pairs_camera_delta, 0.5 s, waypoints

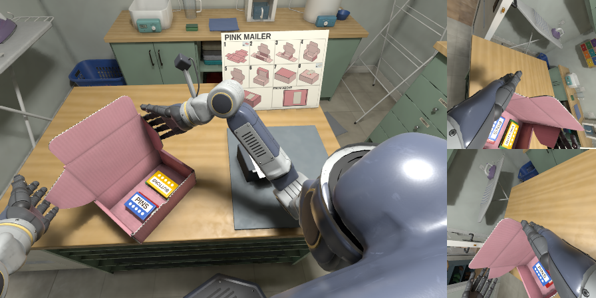R -208 -36 507, -83 55 -12, -31 -29 90, 32, tips 55 104 75, 27 146 94, 4 155 99, -18 146 96, -40 123 86. L -329 58 440, 35 -56 75, 83 -19 -53, 30, tips 56 -104 74, 27 -144 97, 5 -154 102, -18 -146 96, -41 -125 83. Base. Head -32 52. Camera 1471, 0 -62 -79

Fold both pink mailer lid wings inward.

R: position x=-1 y=+2 z=-2 rotation rx=-0.2 ry=-0.5 rz=-0.2 grip=-3 thumb thumb_x=+0 thumb_y=+0 thumb_z=+0 index index_x=+0 index_y=-2 index_z=+2 middle middle_x=+0 middle_y=-4 middle_z=+5 ring ring_x=+0 ring_y=-3 ring_z=+3 little little_x=+0 little_y=+1 little_z=-1 | L: position x=+13 y=+0 z=-1 rotation rx=+0.3 ry=+0.5 rz=+0.0 grip=+1 thumb thumb_x=+0 thumb_y=+0 thumb_z=+0 index index_x=+0 index_y=+0 index_z=-1 middle middle_x=+0 middle_y=+0 middle_z=+0 ring ring_x=+0 ring_y=+3 ring_z=+3 little little_x=+0 little_y=+0 little_z=+0 | base forward=+0 left=+0 turn_left=+0.0 | head pan=+0.1 tilt=+0.0
